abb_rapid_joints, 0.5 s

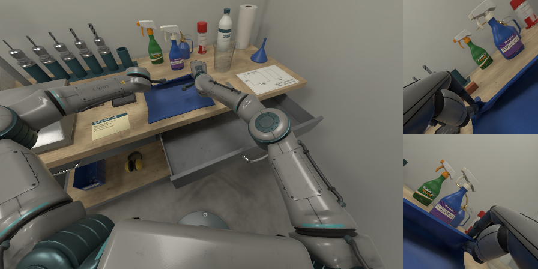R joints 97 -8 58 38 11 27 -80, 820 120 203, 68 20 -71, 68 21 71, 0, tips 16 43 122, 22 54 121, 3 51 124, -12 48 120, -28 50 106. L joints 120 55 54 95 -119 -68 106, 696 338 202, 38 19 -91, -81 -41 -42, 0, tips 17 -48 121, 16 -61 122, 7 -34 71, -8 -29 64, -17 -31 56. Torso joints 710. Camera 123 7 609, 58 6 -81, 10 -100 0
T_ROB_R: MoveAbsJ [96.6,-7.6,57.7,38.0,11.2,27.1,-79.7], vmax, fine, tool0;
T_ROB_R: g_MoveTo 0.0;
T_ROB_R: Set_thumb [15.6,43.1,122.4];
T_ROB_R: Set_index [21.6,53.7,120.8];
T_ROB_R: Set_middle [2.7,50.5,124.3];
T_ROB_R: Set_ring [-12.5,47.7,119.6];
T_ROB_R: Set_little [-27.9,49.7,106.1];
T_ROB_L: MoveAbsJ [120.2,54.9,53.7,95.5,-119.4,-68.4,105.6], vmax, fine, tool0;
T_ROB_L: g_MoveTo 0.0;
T_ROB_L: Set_thumb [17.3,-47.6,120.8];
T_ROB_L: Set_index [15.9,-61.1,122.0];
T_ROB_L: Set_middle [6.6,-33.5,71.3];
T_ROB_L: Set_ring [-7.8,-28.6,64.1];
T_ROB_L: Set_little [-16.8,-30.5,56.2];
Set_torso [709.7];

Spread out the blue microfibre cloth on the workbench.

T_ROB_R: MoveAbsJ [96.0,-7.6,57.7,37.8,9.8,27.2,-78.7], vmax, fine, tool0;
T_ROB_R: g_MoveTo 43.1;
T_ROB_R: Set_thumb [15.2,16.2,121.2];
T_ROB_R: Set_index [21.4,78.3,122.9];
T_ROB_R: Set_middle [4.1,73.5,123.1];
T_ROB_R: Set_ring [-13.3,74.4,119.7];
T_ROB_R: Set_little [-28.5,75.2,107.4];
T_ROB_L: MoveAbsJ [119.8,54.9,53.4,95.8,-120.3,-68.1,106.4], vmax, fine, tool0;
T_ROB_L: g_MoveTo 26.2;
T_ROB_L: Set_thumb [14.3,-12.9,121.1];
T_ROB_L: Set_index [15.0,-78.6,122.6];
T_ROB_L: Set_middle [6.6,-35.6,84.5];
T_ROB_L: Set_ring [-8.9,-29.2,74.8];
T_ROB_L: Set_little [-18.1,-31.9,69.7];
